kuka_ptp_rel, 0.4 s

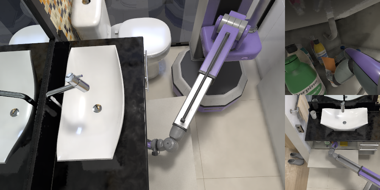R joints 32 83 283 -69 -65 151, 698 -613 91, 44 -71 -55, -81 -58 10, 15, tips 16 30 122, 21 60 122, 5 60 123, -13 56 119, -27 58 107. Torso joints 284. Camera 928 -479 1307, -42 -4 -91, 3 100 -6

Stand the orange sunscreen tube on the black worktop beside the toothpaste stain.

PTP_REL {A1 -1.49, A2 2.14, A3 -57.2, A4 0.32, A5 -4.12, A6 -2.42}
GRIP(0.3)
